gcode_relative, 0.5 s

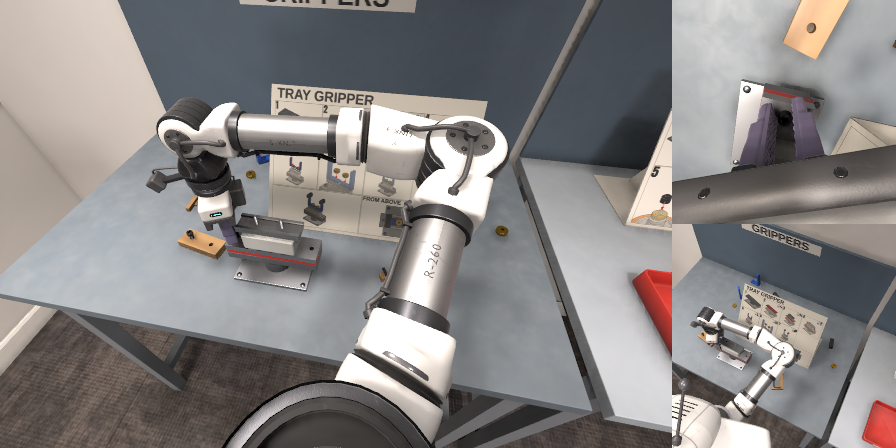R 647 170 82, 0 0 -100, 98 22 0, 17. Base. Camera 249 -5 528, 67 -5 -74, -7 -100 0

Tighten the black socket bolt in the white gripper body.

G91 G1 X0.1 Y0.0 Z0.0 A0.0 B-0.1 C1.5 S0.0
